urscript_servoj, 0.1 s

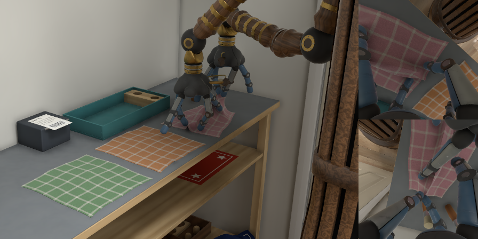R joints -64 11 77 95 -10 -100 2, 553 -273 81, -4 2 -100, 95 -30 -4, 0, tips 0 7 175, 116 0 177, 0 26 176, -116 0 177. L joints -64 73 138 70 -87 -42 -16, 544 -90 20, -4 0 -100, -100 0 4, 46, tips 0 33 179, 146 0 157, 0 -33 179, -143 0 160. Torso joints 611. Base. Camera -531 1216 700, 61 -70 -37, -75 -67 3
servoj([-1.1091, 0.1876, 1.3500, 1.6667, -0.1771, -1.7428, 0.0403]) # right
rq_move(255) # right
set_thumb([0.000, 0.007, 0.175]) # right
set_index([0.116, 0.000, 0.177]) # right
set_middle([0.000, 0.026, 0.176]) # right
set_ring([-0.116, 0.000, 0.177]) # right
servoj([-1.1088, 1.2677, 2.4152, 1.2244, -1.5265, -0.7272, -0.2726]) # left
rq_move(195) # left
set_thumb([0.000, 0.033, 0.179]) # left
set_index([0.146, 0.000, 0.157]) # left
set_middle([0.000, -0.033, 0.179]) # left
set_ring([-0.143, 0.000, 0.160]) # left
set_torso([0.611])
set_base([0.000, 0.000, 0.0000])

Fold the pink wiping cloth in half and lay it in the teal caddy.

servoj([-1.1079, 0.1883, 1.3498, 1.6652, -0.1779, -1.7418, 0.0395]) # right
set_thumb([0.000, 0.032, 0.156]) # right
set_middle([0.000, -0.011, 0.151]) # right
set_ring([-0.115, 0.000, 0.177]) # right
servoj([-1.1086, 1.2619, 2.4132, 1.2190, -1.5184, -0.7248, -0.2753]) # left
set_index([0.147, 0.000, 0.156]) # left
set_ring([-0.146, 0.000, 0.157]) # left
set_base([0.000, 0.000, 0.0003])
